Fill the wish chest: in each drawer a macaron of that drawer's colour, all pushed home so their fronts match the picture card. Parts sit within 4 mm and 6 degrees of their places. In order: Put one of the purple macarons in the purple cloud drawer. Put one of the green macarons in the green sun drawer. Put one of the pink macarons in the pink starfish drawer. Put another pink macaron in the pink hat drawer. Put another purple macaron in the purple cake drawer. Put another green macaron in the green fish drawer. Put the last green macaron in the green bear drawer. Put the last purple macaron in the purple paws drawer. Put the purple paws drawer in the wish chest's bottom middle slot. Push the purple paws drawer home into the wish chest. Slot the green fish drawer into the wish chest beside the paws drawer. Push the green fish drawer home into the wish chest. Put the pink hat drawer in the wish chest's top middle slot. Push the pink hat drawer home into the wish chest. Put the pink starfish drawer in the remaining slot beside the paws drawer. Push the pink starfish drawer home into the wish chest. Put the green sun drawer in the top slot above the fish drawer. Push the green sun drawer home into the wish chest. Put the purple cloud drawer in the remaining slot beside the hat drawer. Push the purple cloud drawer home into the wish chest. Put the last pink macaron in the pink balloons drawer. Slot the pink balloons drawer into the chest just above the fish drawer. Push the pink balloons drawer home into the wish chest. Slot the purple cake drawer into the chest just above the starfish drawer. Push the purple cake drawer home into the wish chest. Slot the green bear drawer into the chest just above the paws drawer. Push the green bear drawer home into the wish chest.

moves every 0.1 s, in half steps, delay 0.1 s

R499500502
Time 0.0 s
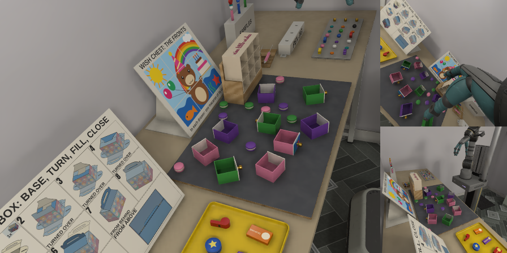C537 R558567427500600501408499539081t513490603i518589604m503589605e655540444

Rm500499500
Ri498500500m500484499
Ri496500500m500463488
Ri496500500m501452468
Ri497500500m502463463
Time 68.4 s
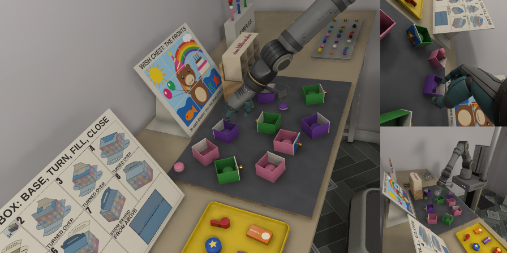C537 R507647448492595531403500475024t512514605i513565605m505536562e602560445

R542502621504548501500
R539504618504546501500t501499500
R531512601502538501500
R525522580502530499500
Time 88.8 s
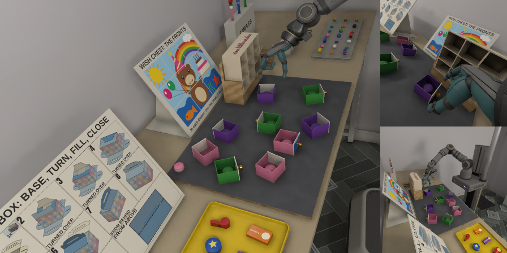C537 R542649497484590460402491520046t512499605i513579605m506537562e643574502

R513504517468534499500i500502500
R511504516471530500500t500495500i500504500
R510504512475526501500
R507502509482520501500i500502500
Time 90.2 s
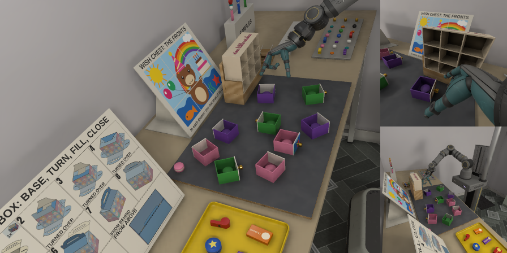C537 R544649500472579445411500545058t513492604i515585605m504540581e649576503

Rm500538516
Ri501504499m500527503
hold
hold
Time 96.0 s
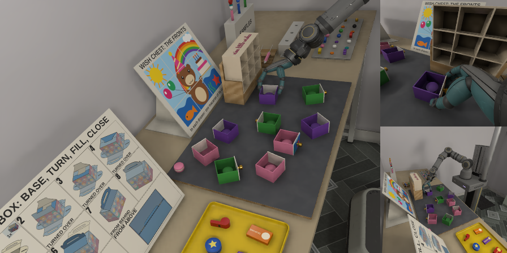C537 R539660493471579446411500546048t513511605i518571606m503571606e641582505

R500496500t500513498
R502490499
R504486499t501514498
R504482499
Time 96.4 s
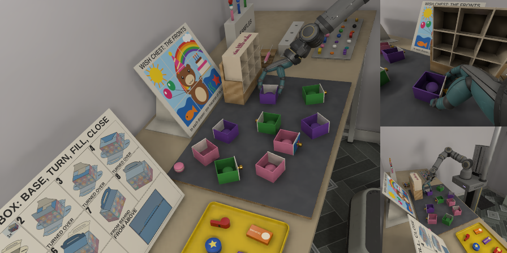C537 R539660493471579446411500546047t512510604i518569605m503570605e641582505

R504486499
hold
hold
hold
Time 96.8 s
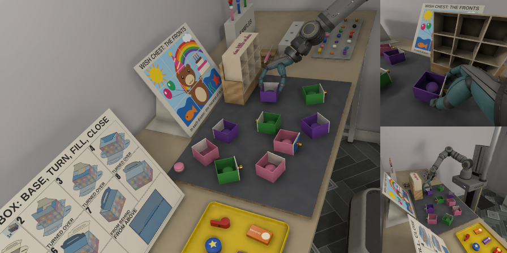C537 R539658493471579446411500546047t513510604i518569605m503570605e642580504

R503486497
R507474496500502500500t501513498i499493499
R511464495500508500500t501512499m500495499
R513466496499514498500t501511499
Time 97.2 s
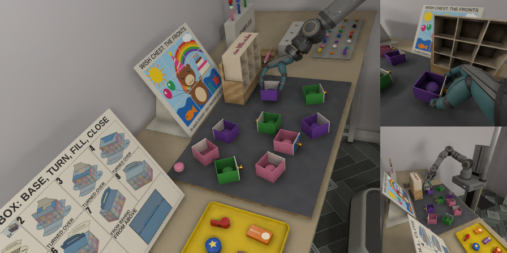C537 R540656492471579446411499546047t513510604i518570605m503570605e643579504

R512474499499526498500i500494500m501496499
R508484500499536498500
R506492500500544500500t500511499
R504494501502546499500
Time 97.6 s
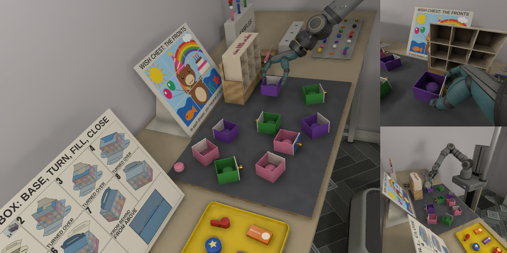C537 R541652492465579450418500558048t513510604i518570605m504570605e644571500

R507496502502548499500
R507496502501548498500
R507496502501548498500
R505496503502548499500
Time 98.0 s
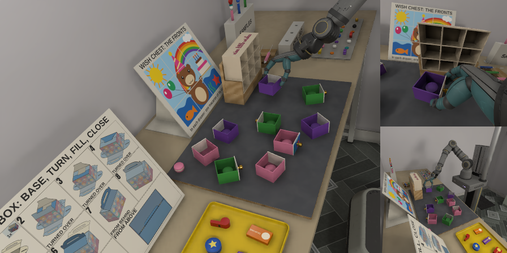C537 R542651493454579461436500576048t513510604i518570605m504570605e641564494

R505496503502548499500
R502496501502550499500
R503496503500550500500t501510499m500496500
R504496501501550498500
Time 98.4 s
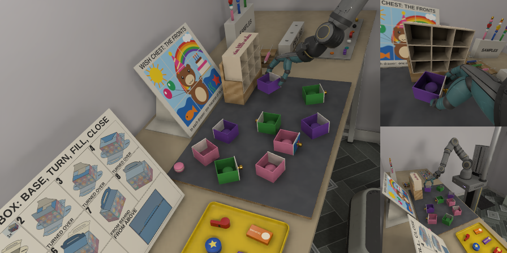C537 R542651493445580474457500590048t513510604i518570605m504570605e635558487

R505496503499548498500
R504496501501548498500
R502496501502548499500
R502496501502550499500
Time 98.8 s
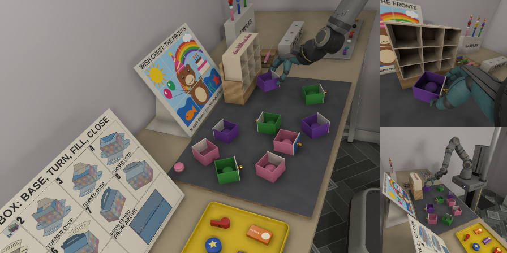C537 R543650494441580489482500598048t513510604i518570605m504570605e629555481

R503496503502550499500
R502498501499550498500
R502498501499548498500
R500496500499548498500
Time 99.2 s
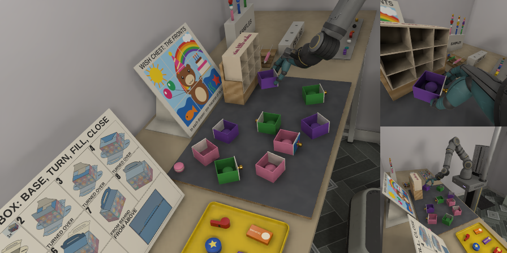C537 R543650495440580505508500600047t513510604i518570605m503570605e623556479

R501496502501548498500
R501496502501548498500
R501496502502548499500
R500498500502546499500
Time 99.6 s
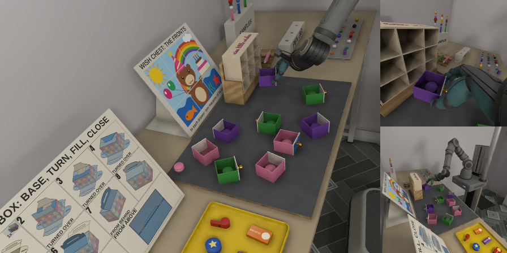C537 R543649496445581522536499593047t513510604i518570605m503570605e616559477

R500498500500542500500
R498498501499536498500
R491498507500526500500
R482498511500516500500
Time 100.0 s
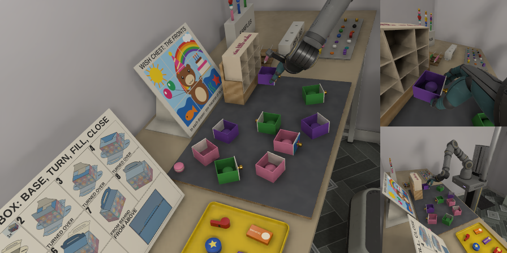C537 R543649496450581532553499585047t513510604i518570605m503570605e612562477

R475500515
R471500516
R479500512
hold
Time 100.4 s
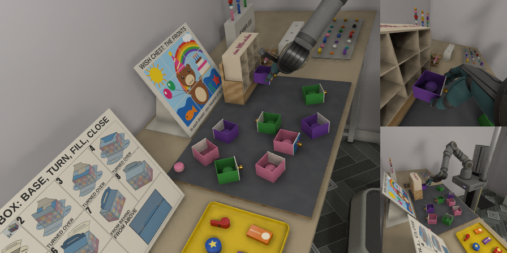C537 R540649498452581535557499582047t513510604i518570605m503570605e609565477

hold
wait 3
R499500502499502498500
R497500503497502497500e498510507
R495500504496502495500
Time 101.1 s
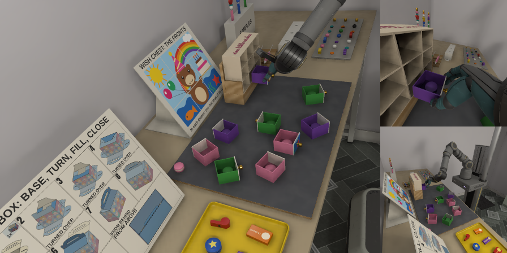C537 R539649499452581535557499582047t513510604i518570605m503570605e608566477

R495500504496502495500
R495500504496502495500
hold
hold
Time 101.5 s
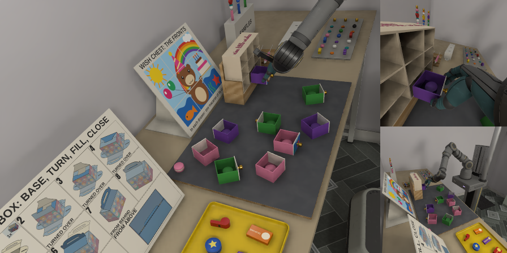C537 R538649499455583534558499581047t513510604i518570605m503570605e608567478

hold
hold
R499502502
R497502503498498499500
R495502504
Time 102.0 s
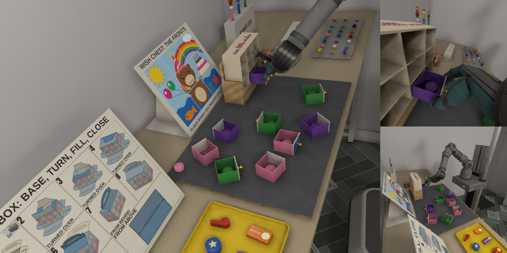C537 R538649499456583533559499581047t513510604i518570605m503570605e607568478

R491500505
R489500505
R488500508
R488500508
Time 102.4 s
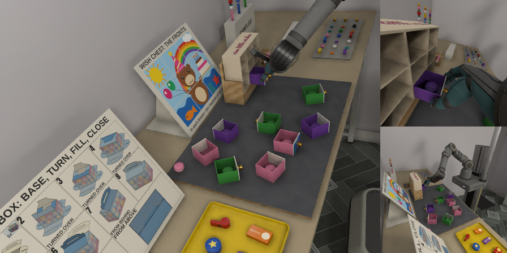C537 R536649500456584532558499581047t513510604i518570605m503570605e607569478

R488500508
R486500508
R486500508
R486498508
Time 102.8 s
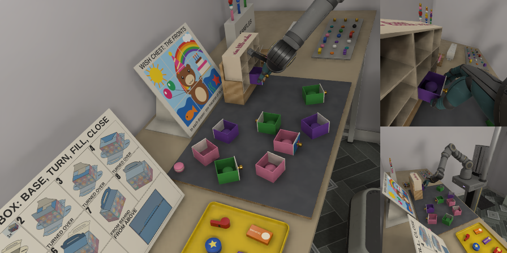C537 R534650501456584532558499581047t513510604i518570605m503569605e606569479

R486498508
R486498508501500502500
R486498508
R486500508
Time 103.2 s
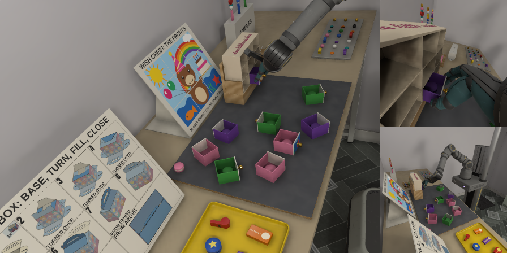C537 R532649502456584532558499581047t513510604i518570605m503569605e605571479

R486500508
hold
R493500504t502509499
hold
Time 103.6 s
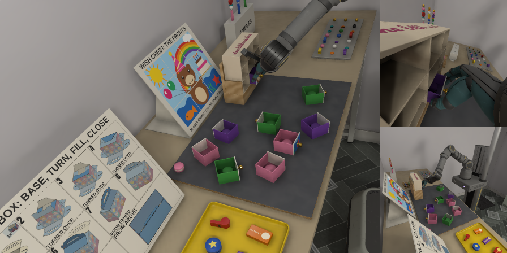C537 R530650503455583532558499581047t513510604i518570605m503569605e604572478

hold
hold
hold
Rt500505500i499497500m500499500
Rt499500500i500499500m500499500
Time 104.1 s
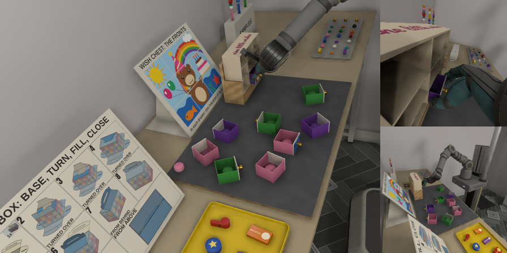C537 R530650503455583532558499581047t514510604i518570605m503569605e604572478

Rt500499500i500501500m500501500
Rt500498500i500502500m500502500
Rt500498500i500502500m500503500
Rt500497500i500503500m500503500
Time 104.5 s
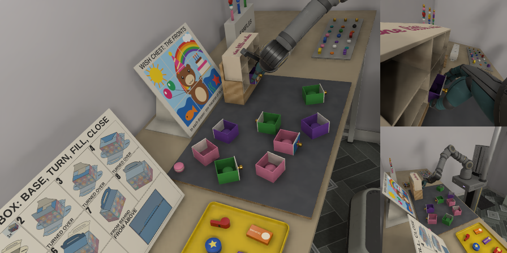C537 R530650503455583532558499581051t513508604i518572605m503571605e604572478

Rt500495500i500505500m500505500
Ri500503500m500503500
Ri500501500
hold
Rt499499500
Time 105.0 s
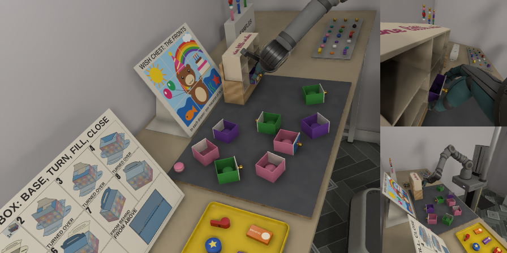C537 R530650503455583532558499581060t513503604i518576605m503575605e604572478

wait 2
R504500499503500503500
R508500498504500507500
R510502497507500510500
R512500499507500510500
R512502497507500510500
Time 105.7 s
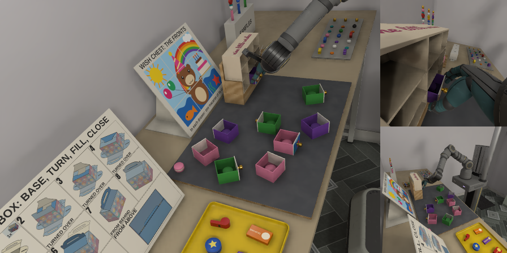C537 R530650503453581534558499581060t513503604i518576605m503575605e604572478

R510502497508498512500
R510502497508498512500
R510500497510498512500
R510500497510500512500
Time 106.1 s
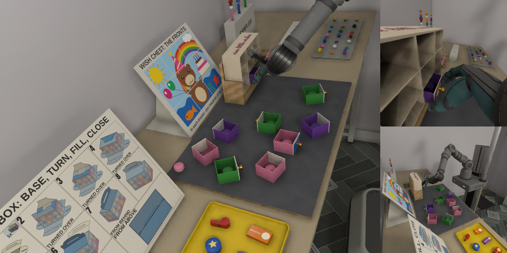C537 R532650503448577537558500582060t512503604i518576605m503575605e605570478

R509500495510500512500
R509502495507500510500
R509500495507500510500
R510500497507500510500
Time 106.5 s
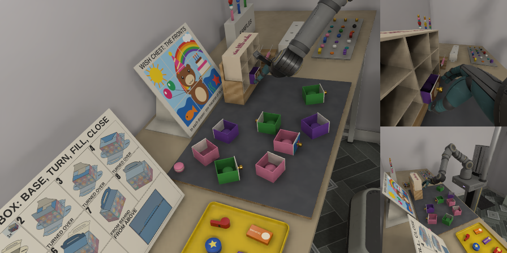C537 R533650502443572540557499582060t512503604i518576605m503575605e605569477

hold
hold
hold
hold
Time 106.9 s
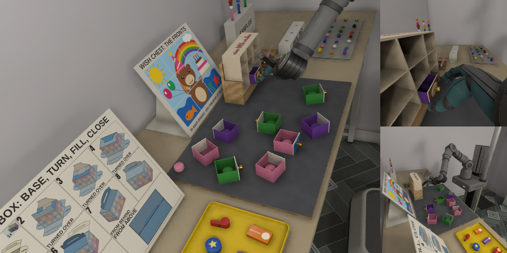C537 R534650502440568543557499582060t512503604i518576605m503575605e605569477

Rt500506500i500495500m500495500
Ri500490500
Rm500495500
Rt500505500i500496500m500495500
Rt500505500i500498500m500495500
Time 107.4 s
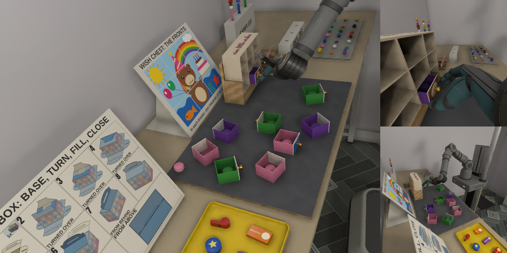C537 R534650502440568543557499582049t513508604i518568605m503571605e605569477

Rt500501500m500499500
Rt500505500i500495500m500499500
Rt500501500i500499500m500499500
Rt500507500i500494500m500495500
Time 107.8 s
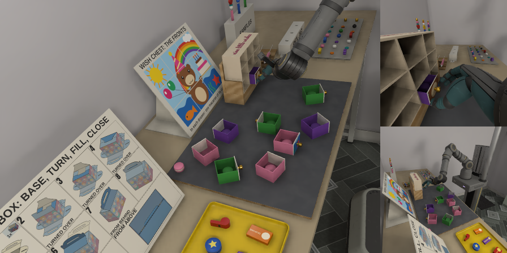C537 R534650502440568543557499582043t513511604i518566606m503568605e605569477

Rt500504500i500494500m500495500
Rt500504500m500495500
Rt500504500m500494500
Rt500504500
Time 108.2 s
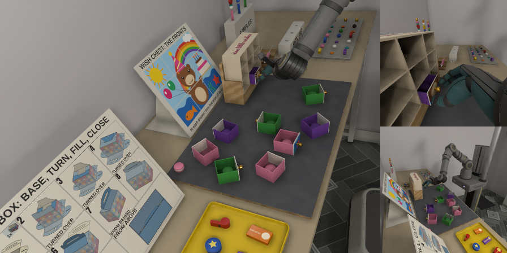C537 R534650502440568543557499582032t513516604i518559606m503562605e605569477

Rt500499500i500499500m500499500
Rt500504499i500496499m500499499
Rt500502500i500499500m500499500
Rt500503500i500498500m500498500
Rt500506499i500497499m500497499
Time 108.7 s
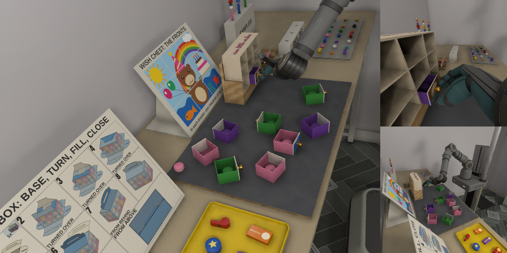C537 R534650502440568543557499582024t513520604i518556605m503558605e605569477

Rt499500500i500501500m501500500
Rt500499500m500501500
hold
hold
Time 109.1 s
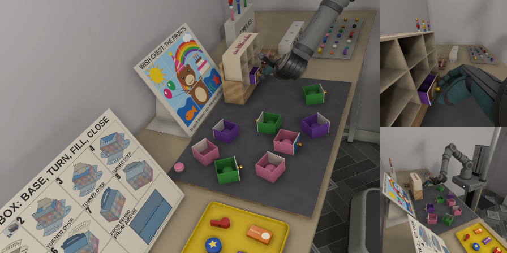C537 R534650502440568543557499582022t513522604i518556605m504557605e605569477

R498500501i500501500
R495500504501500502500
R489500505
R488500508
R486502508
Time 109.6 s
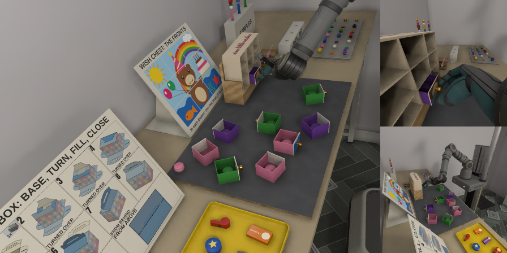C537 R533650502439567543557500582024t513521604i518558605m503558605e604570477

R486502508
R486502508
R485500506
R487498506
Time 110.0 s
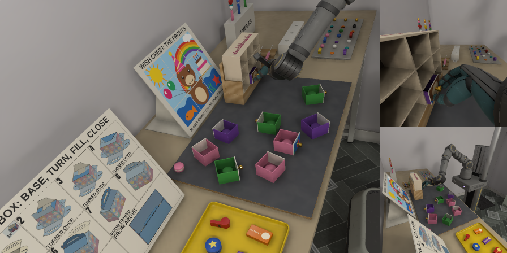C537 R531650503440567543557500582024t513521604i518558605m503558605e604571477

R488498508
R490498507
R491500507
hold
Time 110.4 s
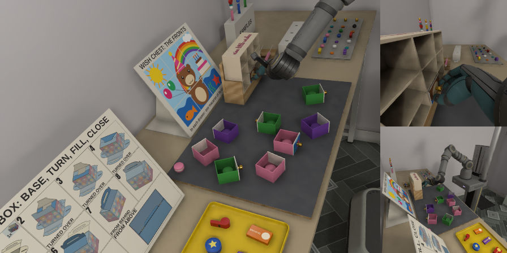C537 R529650504439567543557500582024t513521604i518558605m503558605e603572477

R497500503
R497500503
R497500503
R497500503
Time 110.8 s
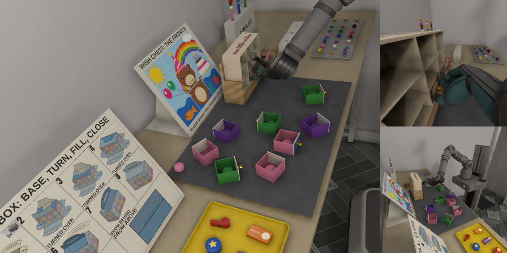C537 R528650504439567543557500582024t513521604i518558605m503558605e603572477

R495500504
hold
R493500504
R500500500t501499501
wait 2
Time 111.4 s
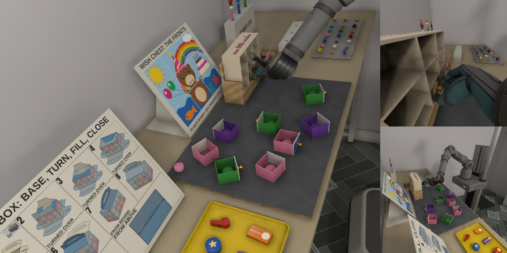C537 R528650505439567543557500582024t512522604i518558605m503558605e602573477

R501500502
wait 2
R511498495t502498500
R521496486t502496500i500502500m500502500
R533484470t501496500m500503500
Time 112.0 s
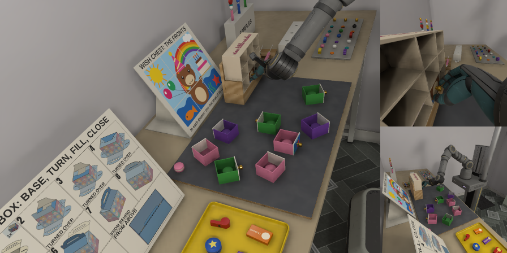C537 R528650504439567543557500582024t512521605i518558605m503558605e602572477

R537474454t500498500i500502500
R533460434500498500500t499494500i500507500m500507500
R525454418500494500500t499498500i500503500m500502500
R507458400500488500500t499494500i500507500m500506500
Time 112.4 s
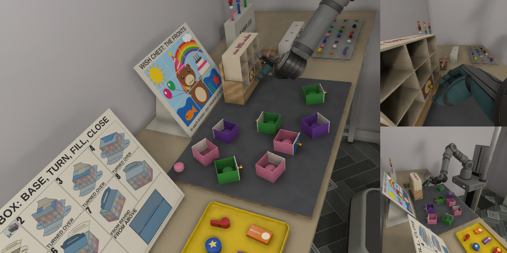C537 R534646497439567542557500582034t513516605i518563605m503563605e606566474

R489470389499482498500t500499500i500501500m500501500
R475486382499476496500t500495500i500505500m500505500
R466498379499472496500t500498500i500501500m500501500e475508470
R466502379497470497500t500495500i500505500m500505500
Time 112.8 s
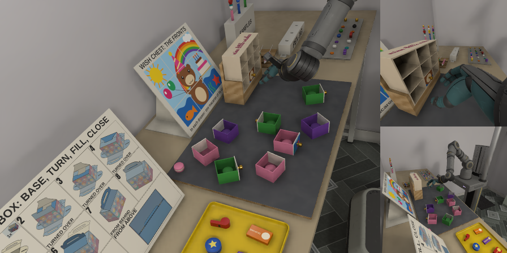C537 R533642482436567538551500586040t513513605i518566605m503566605e605563469

R466502379498470499500t500498500i500501500m500501500
R466500379498468499500t500495500i500505500m500505500
R463500377499468498500t500498500i500502500m500502500
R463498377499468498500t500495500i500505500m500505500
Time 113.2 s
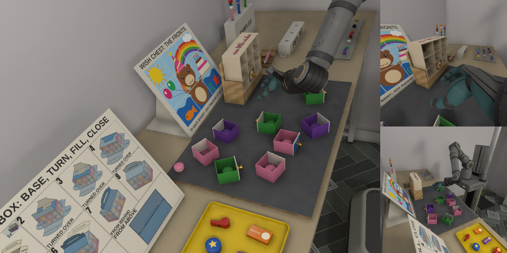C537 R528642463432569527536500593048t513509605i518569605m503569605e601565464

R461498378499470496500t500497500i500503500m500503500
R462500380499470496500t500496500i500504500m500504500e470524459
R462498380499470496500t500497500i500503500m500503500e472528458
R463498377499468498500t500496500i500503500m500504500
